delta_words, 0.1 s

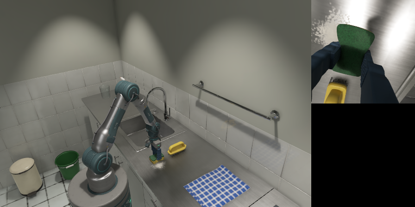R -65 1049 1244, 1 100 0, -52 0 86, 43. Camera 1993, -3 45 89, 100 6 0

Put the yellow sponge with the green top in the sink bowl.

R left 3 up 27 away 4 tipaway 0 close 6
